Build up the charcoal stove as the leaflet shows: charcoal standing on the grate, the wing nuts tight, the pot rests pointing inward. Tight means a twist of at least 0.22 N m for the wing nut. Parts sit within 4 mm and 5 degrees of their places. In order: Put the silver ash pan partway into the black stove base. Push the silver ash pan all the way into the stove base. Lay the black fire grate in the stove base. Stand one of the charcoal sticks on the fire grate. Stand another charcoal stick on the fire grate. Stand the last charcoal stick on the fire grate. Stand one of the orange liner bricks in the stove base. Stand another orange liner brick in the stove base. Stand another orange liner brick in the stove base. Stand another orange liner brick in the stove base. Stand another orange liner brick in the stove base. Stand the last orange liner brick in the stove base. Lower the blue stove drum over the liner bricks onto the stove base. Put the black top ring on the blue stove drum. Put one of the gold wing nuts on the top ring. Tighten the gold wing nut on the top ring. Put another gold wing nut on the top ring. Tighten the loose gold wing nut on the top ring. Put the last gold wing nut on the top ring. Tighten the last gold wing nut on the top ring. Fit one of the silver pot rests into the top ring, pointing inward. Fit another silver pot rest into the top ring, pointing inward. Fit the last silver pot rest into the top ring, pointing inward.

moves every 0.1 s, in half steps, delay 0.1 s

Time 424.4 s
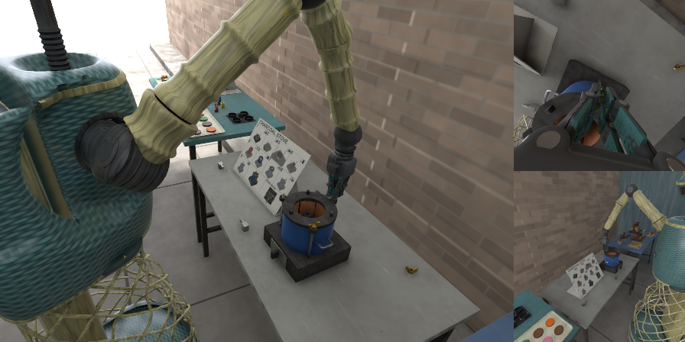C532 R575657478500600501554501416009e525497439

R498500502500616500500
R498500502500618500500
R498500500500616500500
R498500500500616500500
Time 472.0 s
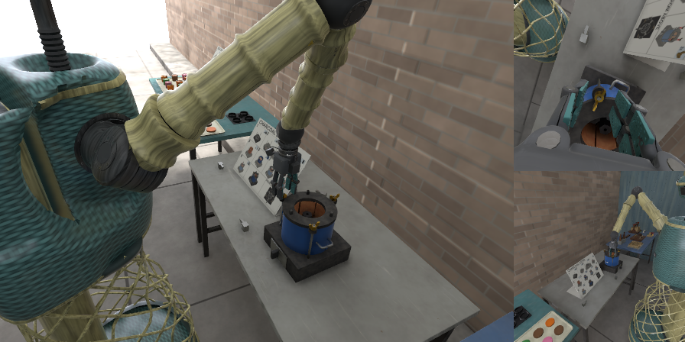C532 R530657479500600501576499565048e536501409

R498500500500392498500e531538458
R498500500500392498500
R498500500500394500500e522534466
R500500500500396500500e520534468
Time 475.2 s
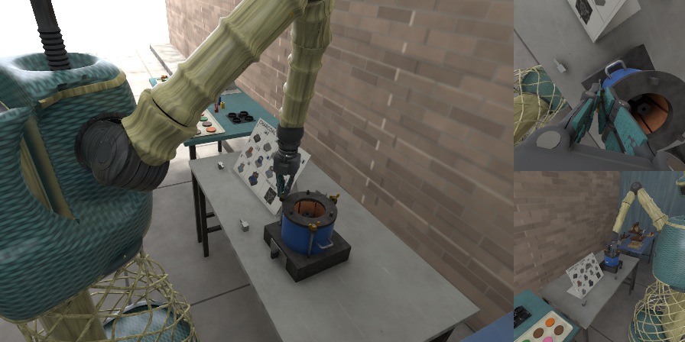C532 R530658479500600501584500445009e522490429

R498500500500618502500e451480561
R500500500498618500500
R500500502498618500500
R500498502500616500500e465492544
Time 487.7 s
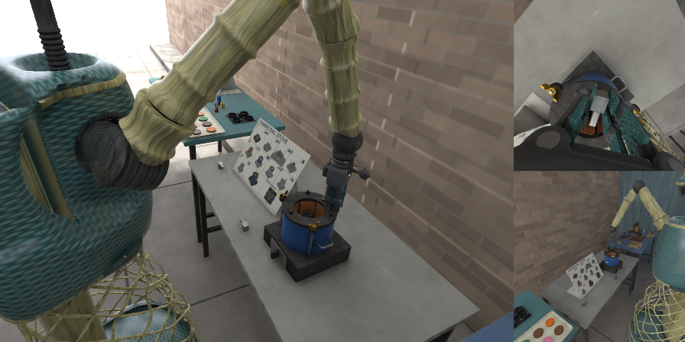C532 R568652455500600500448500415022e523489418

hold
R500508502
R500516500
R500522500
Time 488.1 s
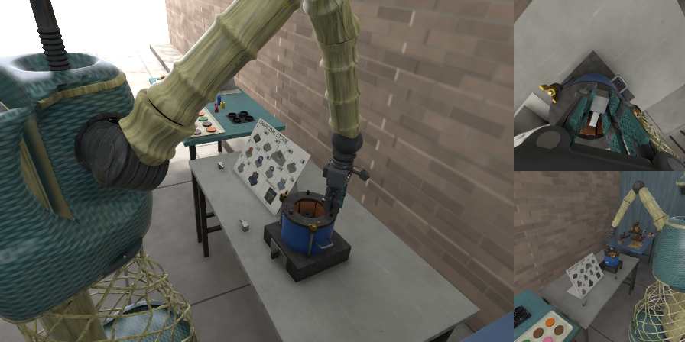C532 R568654455500600500448500415022e524490419

R498522498
R498518498
R500512500502500498500
R500508500
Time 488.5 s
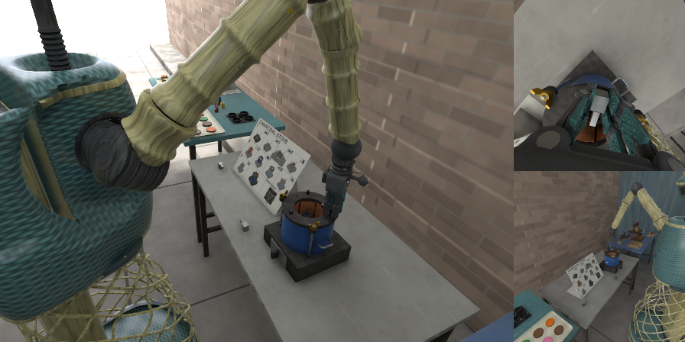C532 R568658455500600500448500415022e526492421

R498504500
hold
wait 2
R500500500500500500514
R500500500500500500510e504502494
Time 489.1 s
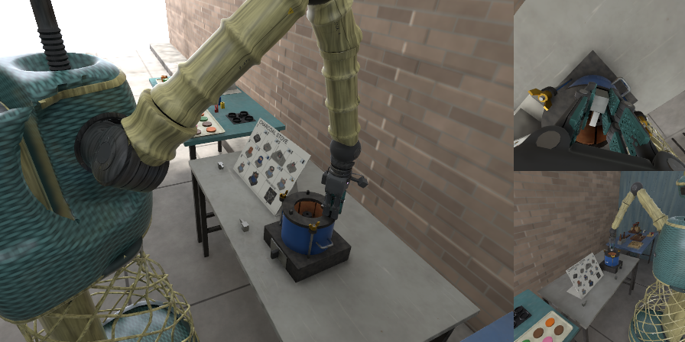C532 R568659455500600500448501415022e527493421

Re504502494
hold
hold
hold
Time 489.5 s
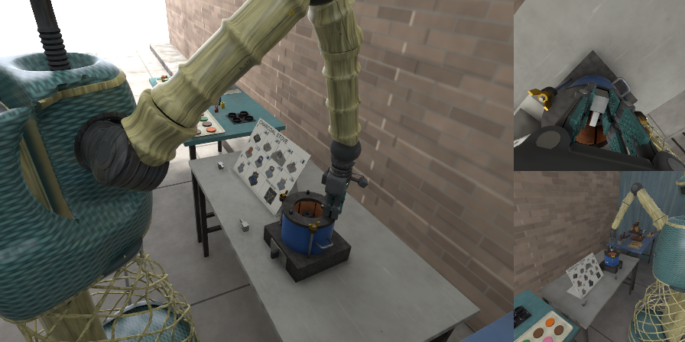C532 R568659455500600500448500415027e527493420

hold
hold
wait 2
R498482502
R494462504500502500510
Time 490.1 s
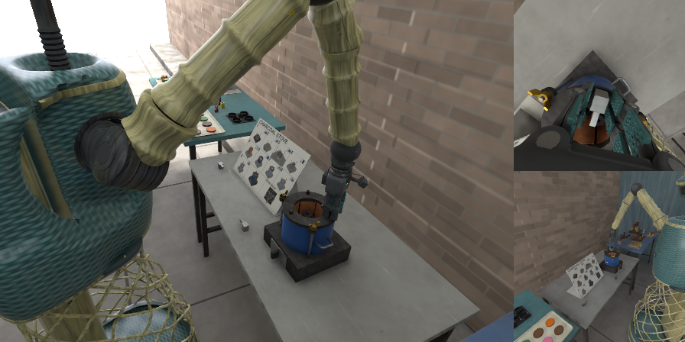C532 R568659455500600500448500415032e527493420

R476446510500504500500
R456444521500508500500
R425464537500514500500
R401488549498520500500e443470561
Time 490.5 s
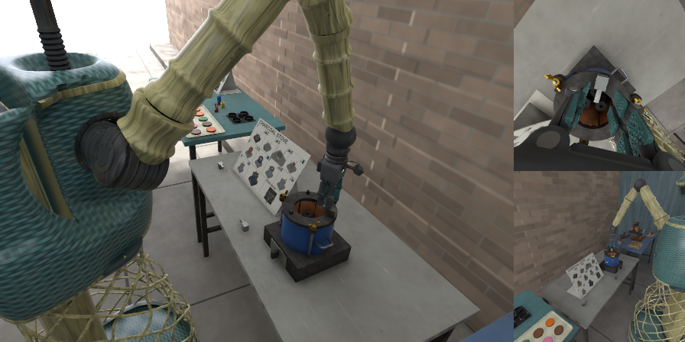C532 R558647460501600501442501418042e516483422

R393502553498522502500e443478571
R391504552500522502500e441482575
R389504550500522500500e439484573
R389506550502522500500e439488571
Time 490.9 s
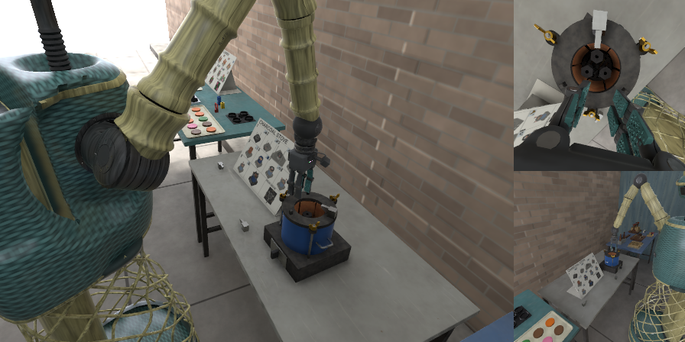C532 R538648469501600500431500428042e506480435

R391516550502522502500e445496571
R397528547500520502500
R413558541500516502500
R432588535502514502500
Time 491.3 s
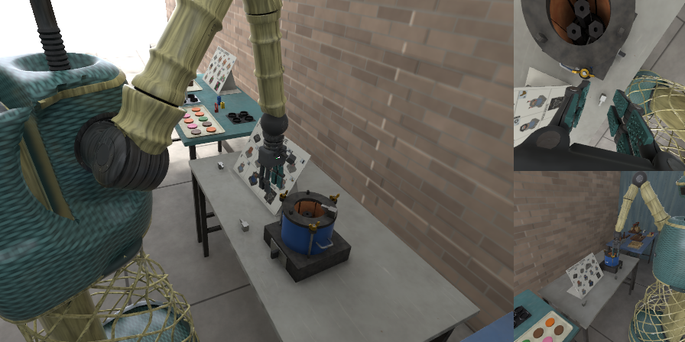C532 R513655481501600499420500441042e491481459

R442604531502512502500
R448602527502510502500
R450592523502510500500
R456580521502510500500
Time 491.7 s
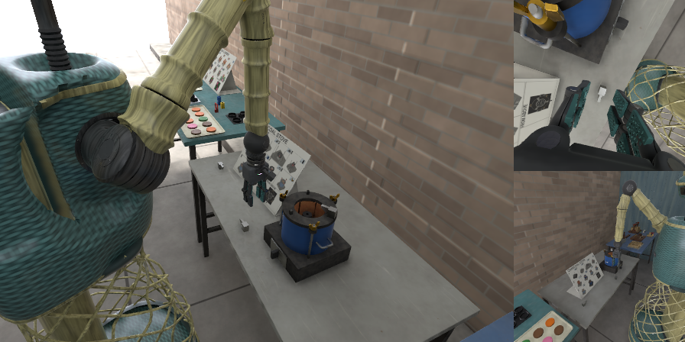C532 R502675486500600499415500447042e494495475

R468568516502506500500
R476558510502504500500
R486540506
R492524504500502500500
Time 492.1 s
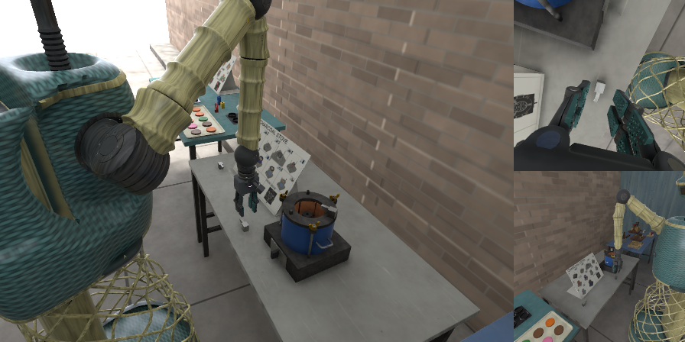C532 R496690489501600500413501451042e496511490

R494512504
hold
R500500500
hold
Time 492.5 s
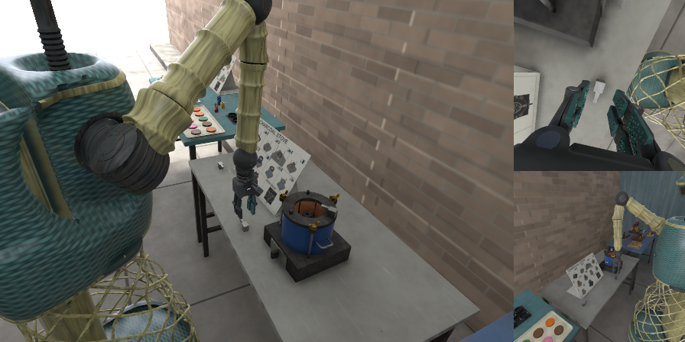C532 R495691490501600500412501452042e496513491

hold
hold
R502516498500500502500
R502534498500498502500
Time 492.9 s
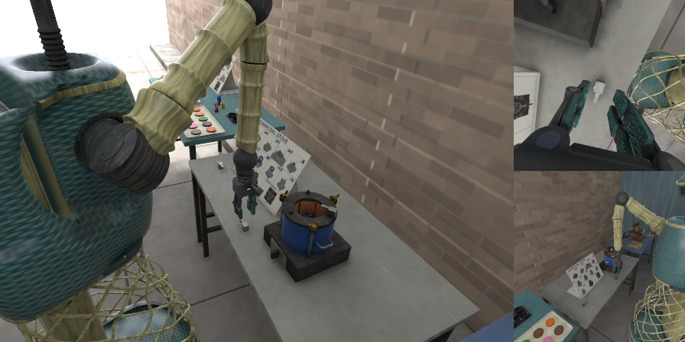C532 R495692490501600500412501452042e496513491

R502550498
R502558498500498500500e522560526
R500556498e520558524
R500548498e514550520
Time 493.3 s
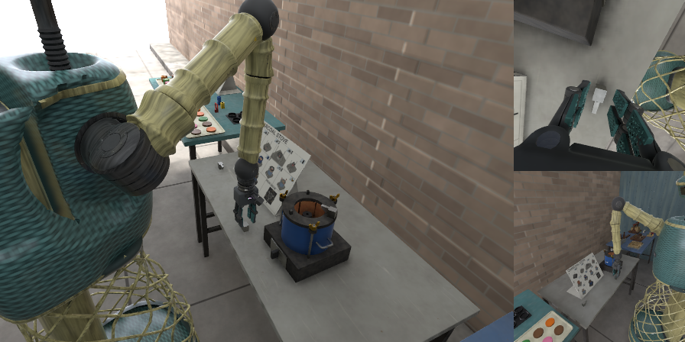C532 R496703489500600500413499450042e501523495

R502534500e510536512
R500522500e508524508
Re502512504
R498502500
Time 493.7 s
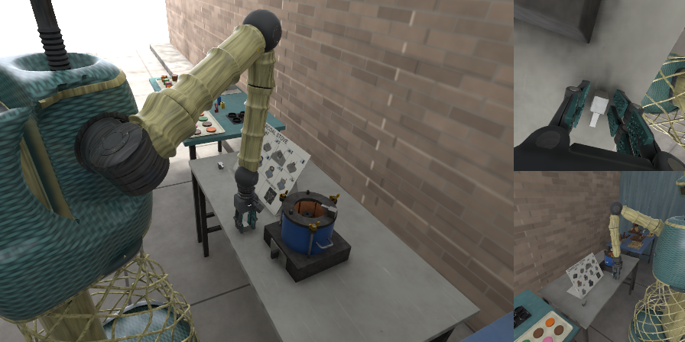C532 R496710489500600500413500450042e504532498

hold
R500500500500500500468
hold
hold
